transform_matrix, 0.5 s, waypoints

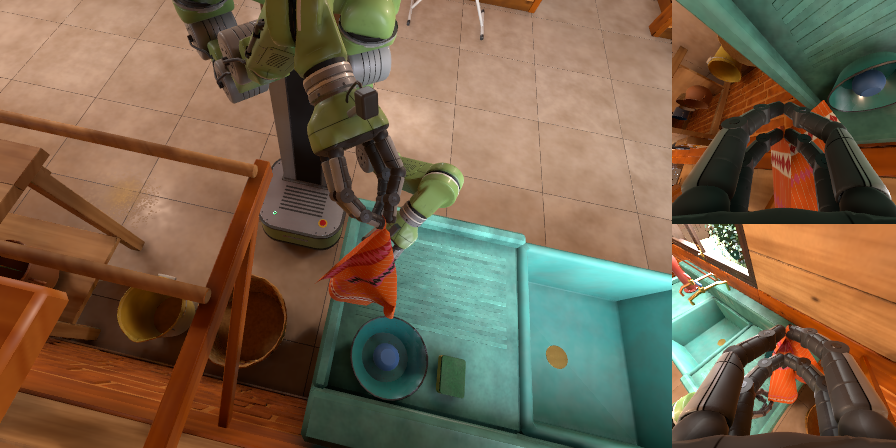R 601 286 576, 65 55 -53, 64 -77 0, 0, tips 20 -4 148, 18 9 148, -18 5 147, -18 -5 147. L 527 325 180, 51 -40 -76, 62 79 0, 0, tips 18 6 148, 18 -7 148, -18 -8 149, -18 8 149. Camera 790 251 938, -40 -4 -91, -21 98 6
right matrix: 0.405 0.643 0.650 0.601 0.339 -0.766 0.546 0.286 0.849 -0.001 -0.528 0.576; gripper: 0.000; thumb: 0.020 -0.004 0.148; index: 0.018 0.009 0.148; middle: -0.018 0.005 0.147; ring: -0.018 -0.005 0.147
left matrix: -0.601 0.618 0.507 0.527 0.471 0.786 -0.401 0.325 -0.646 -0.002 -0.763 0.180; gripper: 0.000; thumb: 0.018 0.006 0.148; index: 0.018 -0.007 0.148; middle: -0.018 -0.008 0.149; ring: -0.018 0.008 0.149

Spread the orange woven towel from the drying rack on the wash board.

right matrix: 0.416 0.640 0.646 0.601 0.340 -0.768 0.543 0.286 0.844 -0.006 -0.537 0.576; thumb: 0.018 0.010 0.140; index: 0.018 -0.013 0.138; middle: -0.018 -0.013 0.138; ring: -0.018 0.013 0.138
left matrix: -0.601 0.618 0.507 0.527 0.470 0.786 -0.401 0.326 -0.646 -0.002 -0.763 0.180; thumb: 0.018 -0.008 0.141; index: 0.018 0.014 0.138; middle: -0.018 0.014 0.137; ring: -0.018 -0.014 0.138
